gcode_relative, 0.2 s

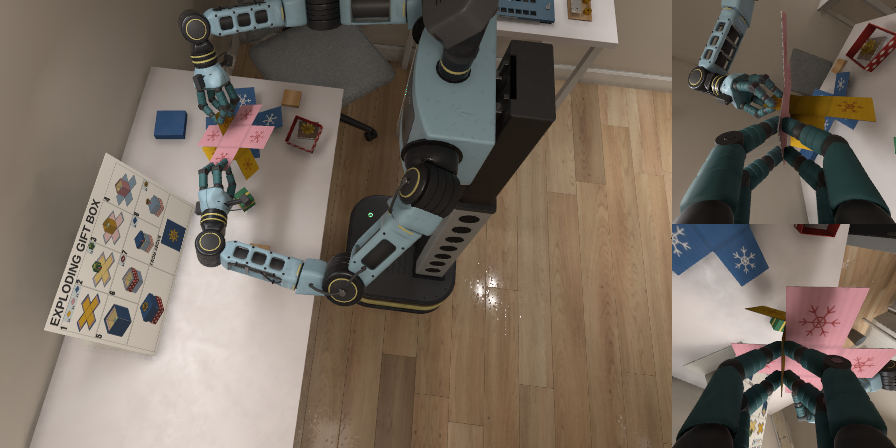R 569 -4 1033, -25 49 -83, -91 17 38, 0, tips 18 -6 130, 19 5 130, -19 4 131, -19 -7 130. L 549 138 1029, 15 -98 -13, -35 7 -93, 0, tips 18 3 129, 19 -7 131, -19 -5 130, -19 5 130. Base. Camera 220 677 2118, 3 -37 -93, -99 -13 2

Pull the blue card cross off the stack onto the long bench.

T1 G91 G1 X-0.1 Y-0.2 Z0.3 A-0.6 B0.1 C0.0 S0.0
T1 M100 (index) 0.0 -0.2 1.0
T1 M100 (ring) 0.0 0.6 -1.5
